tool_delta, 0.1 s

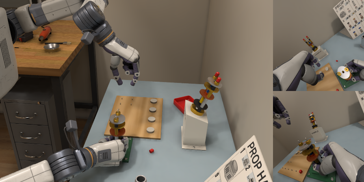R -59 606 745, 14 38 91, 99 -10 -11, 11, tips 17 28 124, 15 66 125, 7 43 74, -10 40 66, -21 39 59. L -29 429 808, 2 100 0, -99 2 11, 13, tips 15 -27 124, 15 -66 125, 6 -44 74, -10 -41 66, -22 -39 59. Base. Camera 1475, 0 50 87, 100 -1 0

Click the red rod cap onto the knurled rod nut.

R493499503500500500501t496500500i500500500m500500500r500500500l500500500 L500500500500500500499t501499500i500500500m500501500r500500500l500500500 B500500500
